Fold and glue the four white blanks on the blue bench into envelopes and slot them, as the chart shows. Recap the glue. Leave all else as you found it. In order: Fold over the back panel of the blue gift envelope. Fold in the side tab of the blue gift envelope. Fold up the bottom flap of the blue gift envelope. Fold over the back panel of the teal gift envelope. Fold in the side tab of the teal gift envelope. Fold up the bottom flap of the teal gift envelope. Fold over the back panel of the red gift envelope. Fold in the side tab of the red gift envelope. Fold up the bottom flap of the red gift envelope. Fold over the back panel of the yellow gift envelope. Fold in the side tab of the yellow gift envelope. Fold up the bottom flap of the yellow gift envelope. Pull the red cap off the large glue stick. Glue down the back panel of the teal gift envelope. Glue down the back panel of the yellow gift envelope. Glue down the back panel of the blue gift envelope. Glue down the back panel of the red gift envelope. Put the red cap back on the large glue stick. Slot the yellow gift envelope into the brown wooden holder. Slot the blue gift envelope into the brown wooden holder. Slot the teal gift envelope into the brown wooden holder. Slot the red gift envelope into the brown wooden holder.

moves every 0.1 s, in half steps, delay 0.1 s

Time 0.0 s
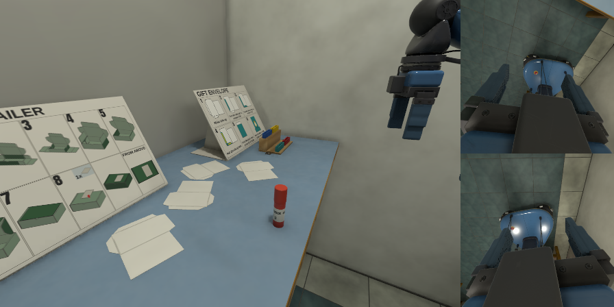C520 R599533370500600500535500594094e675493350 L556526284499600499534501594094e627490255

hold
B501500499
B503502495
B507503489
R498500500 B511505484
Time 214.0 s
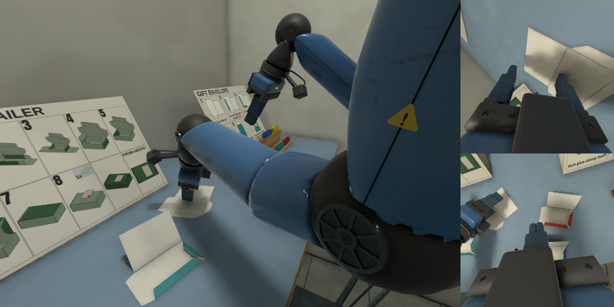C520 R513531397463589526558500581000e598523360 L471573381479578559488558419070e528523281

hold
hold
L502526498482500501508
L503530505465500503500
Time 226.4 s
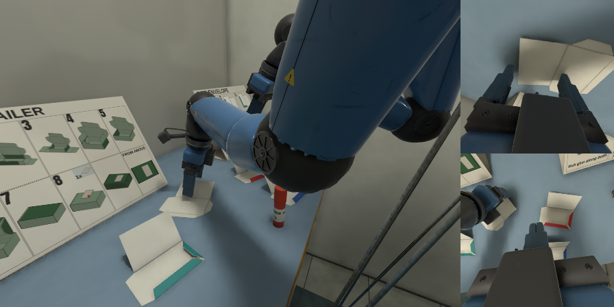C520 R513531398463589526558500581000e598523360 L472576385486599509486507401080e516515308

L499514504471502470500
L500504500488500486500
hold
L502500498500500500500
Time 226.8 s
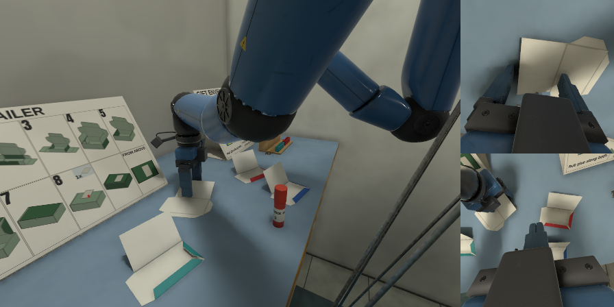C520 R512532398463589526558500581000e598523360 L472578385500600497485497401080e509508318

hold
L500500500500500500460
L503504507496500501460
L508506512489498502460
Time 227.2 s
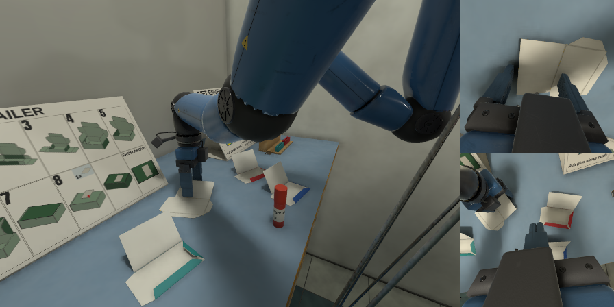C520 R513532397463589526558500581000e598523360 L472578385500600495485495401077e509507319

L508504512489498502460
L505502505494500501460
L502500500498500500460
L500500498502500500460
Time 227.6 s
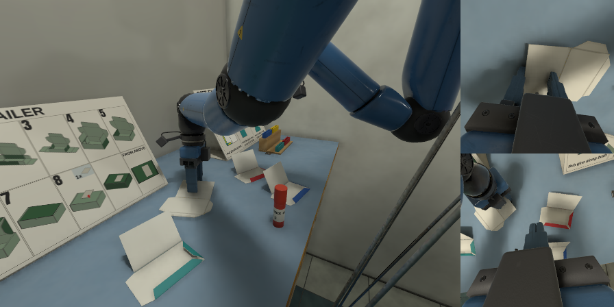C520 R513531398463589526558500581000e598523360 L473578387499599490486489402036e509504323

L500504498
hold
L500514498502500498500
L500510498
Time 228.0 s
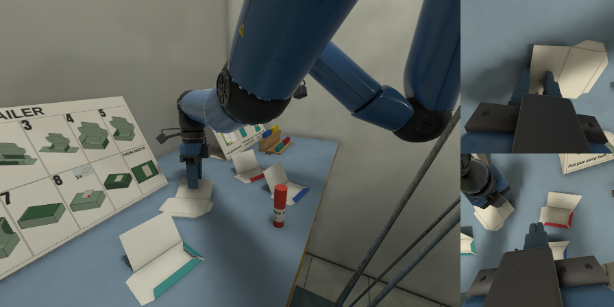C520 R513532397463589526558500581000e598523360 L473577387498599489486489402027e509504324

L500504498506500499500
L502502498509500498500
L501492496513500498500
L501480494519500497500
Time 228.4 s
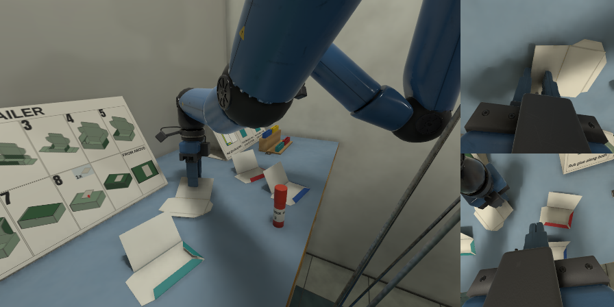C520 R513531397463589526558500581000e598523360 L473574387499600492486492401020e509506321

L500476488521500496500
L499478482519500496500
L498482479523500496500
L497486475527500495500
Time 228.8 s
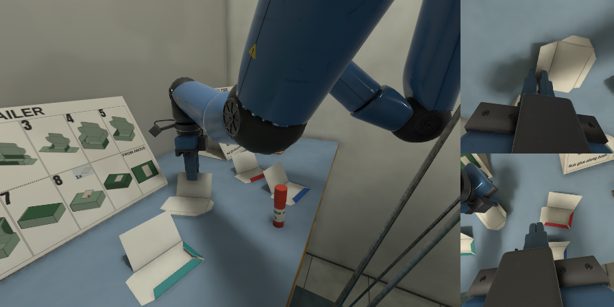C520 R513531397463589526558500581000e598523360 L473567383501600506486506401005e512512311

L496490469532500494500
L496490467538500495500
L497494465540500495500
L497500461542500494500
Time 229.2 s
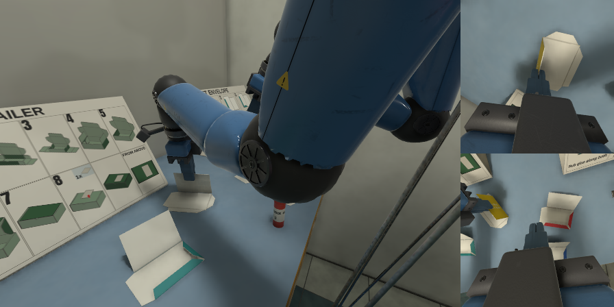C520 R513532398463589526558500581000e598523360 L472566376505595531487532406000e517519295

L495508460544500494500
L495516462548500493500
L496510477525500497500
L500496500483500503500
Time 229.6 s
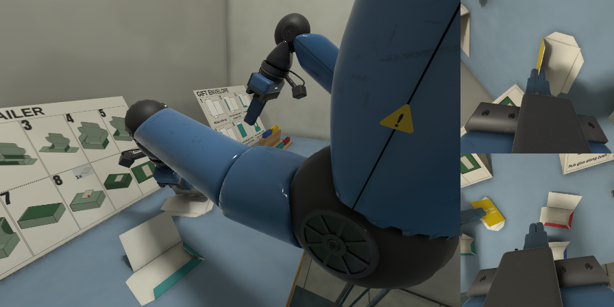C520 R513531397463589526558500581000e598523360 L471568369509582557489557419000e524522281

L502486523452502507500
L502482533435500508500
L502482533435498510500
L503484529441500509500
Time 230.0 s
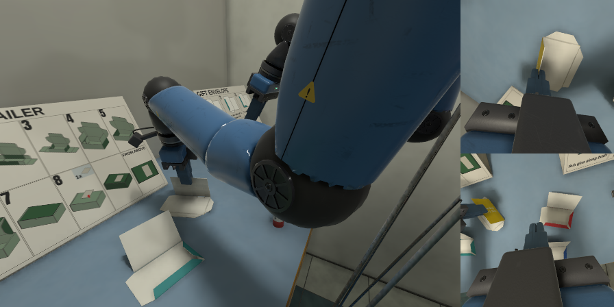C520 R513532397463589526558500581000e598523360 L471565374504597524487525404000e517520293

L503486519460500505500
L503490507483500503500
hold
L500500498
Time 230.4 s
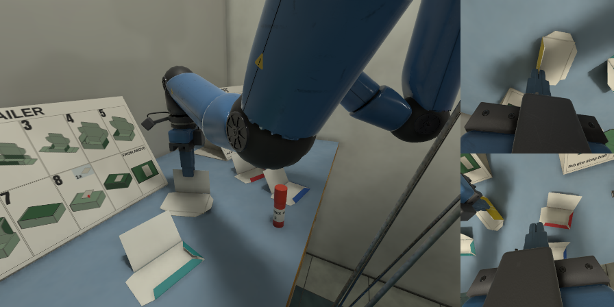C520 R513532398463589526558500581000e598523360 L472563377500600500486500401000e512513309

L498500500500500500540
L499500504500500500540
L500500508500500500540
L502504511500500500540
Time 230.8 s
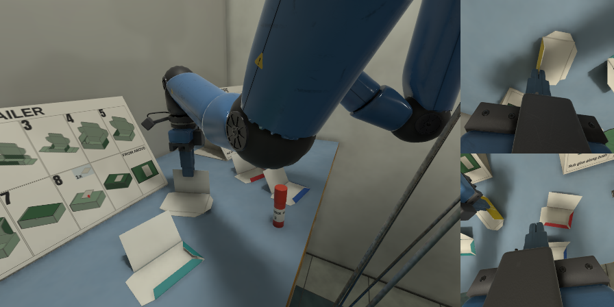C520 R513532398463589526558500581000e598523360 L472563378500600500486500401014e512513309

L504510513500500500540
L502518513500500500540
L501528506500500500533
L500526502
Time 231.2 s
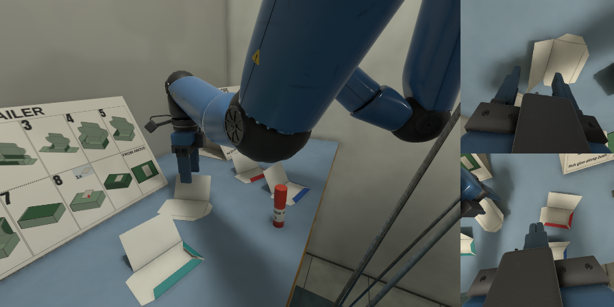C520 R513532397463589526558500581000e598523360 L472567380500600500486500401072e512512311

hold
L500500500502500500500
hold
hold
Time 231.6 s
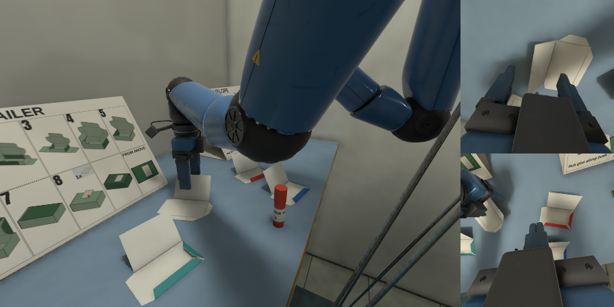C520 R513532398463589526558500581000e598523360 L472568380500600501486501401076e512512311

L497510495
L492526486
L491536484
L494538491
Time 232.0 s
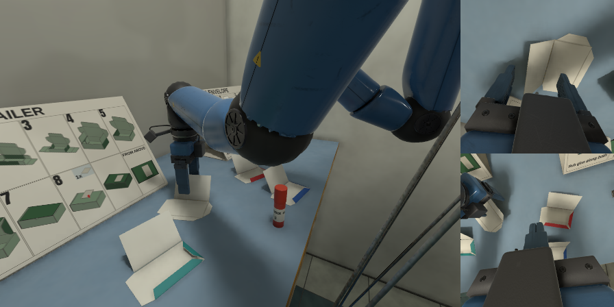C520 R513532398463589526558500581000e598523360 L471573378500600501486501401076e512513309

L497528495
L498512500
L500502500
hold
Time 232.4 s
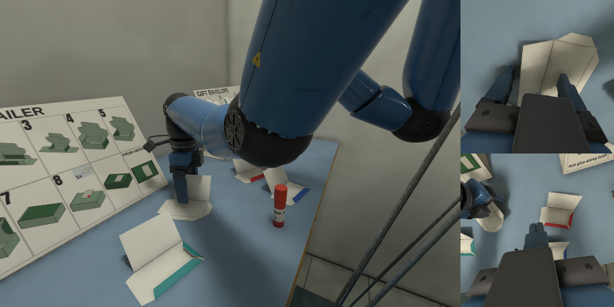C520 R513532397463589526558500581000e598523360 L470577377500600501486501401076e511513309

hold
hold
L500512500500500500460
L500522502502500498460
L500516502502500498460
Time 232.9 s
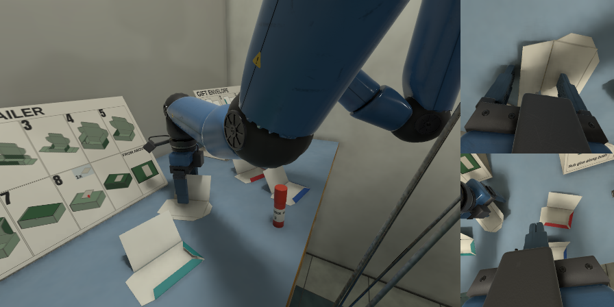C520 R513532397463589526558500581000e598523360 L471579377500600501486501401076e511513309

hold
L500504500500500500460
L500504500500500500460
L502504502502500500462
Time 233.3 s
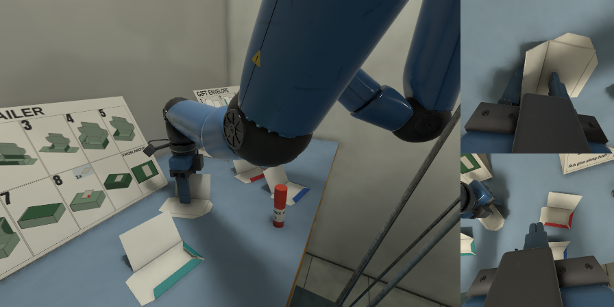C520 R513531397463589526558500581000e598523360 L470580377501600501486501401038e511513309

hold
hold
hold
hold
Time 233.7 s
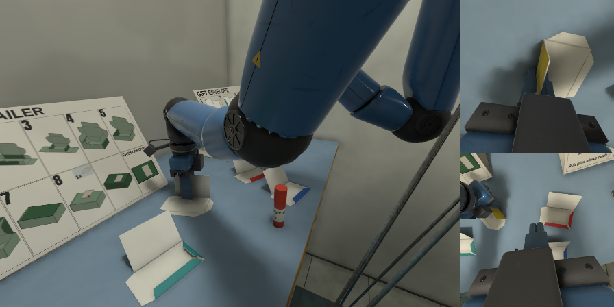C520 R513532397463589526558500581000e598523360 L470580378500600502486502401005e511513309

hold
L500474498
L500446498
L500430500
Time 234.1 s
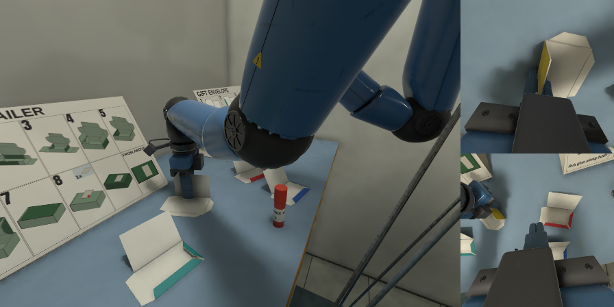C520 R513532398463589526558500581000e598523360 L470576377500600502486502401005e512514308

L507434493
L532456469
L558480442
L569494428
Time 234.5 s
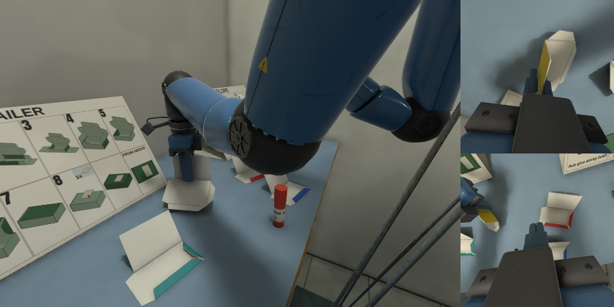C520 R513532398463589526558500581000e598523360 L475565373500600502486502401005e517517301

L571498426
L571498428
L569498428
L569496428
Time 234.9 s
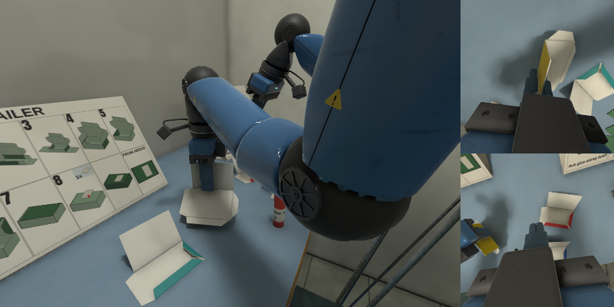C520 R513531397463589526558500581000e598523360 L490563357500600502486502401005e527522284

L571494428
L571494428
L566496433
L540498461
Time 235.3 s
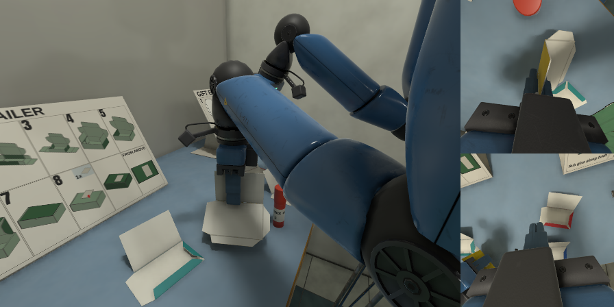C520 R513532397463589526558500581000e598523360 L505562341500600502486502401005e536523267

L514500488
hold
hold
hold
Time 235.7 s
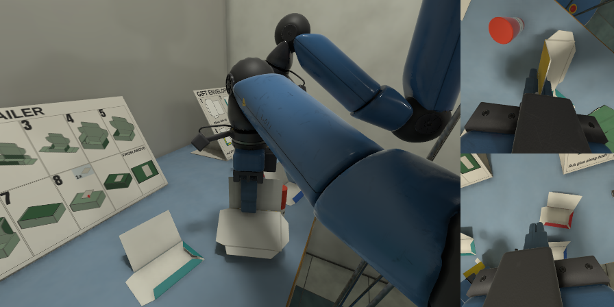C520 R513532398463589526558500581000e598523360 L509562338501600502486502401005e536523265

L500500498
R500494498 L500494498
R500482500e500482500 L500482500e500482502
R500466500e500464500 L500466502e500464502
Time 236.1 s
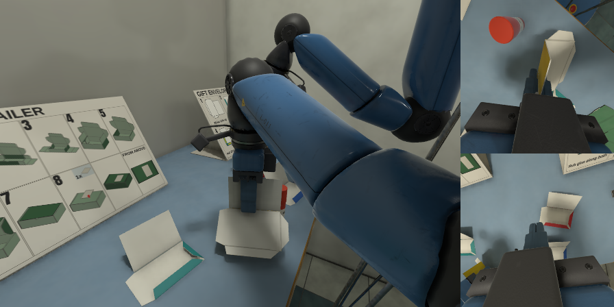C520 R513531397463589526558500581000e598522360 L509561338501600502486502401005e536522265

R500454500e498456500 L500454500e500456502
R500450500e496458501 L500450498e500458502
R500452500e496458501 L500454498e500458502
R500464500e504458499 L500464500e500458500
